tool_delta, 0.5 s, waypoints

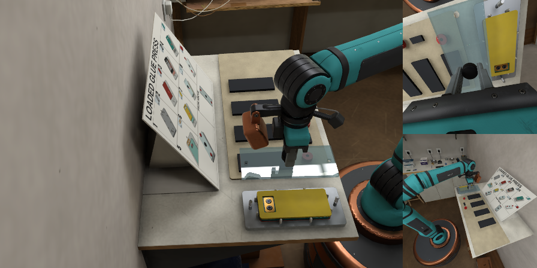R 167 733 616, -1 100 1, 0 1 -100, 31. Camera 832, -4 73 69, 100 5 0

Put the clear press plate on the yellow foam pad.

R503588510499501497490
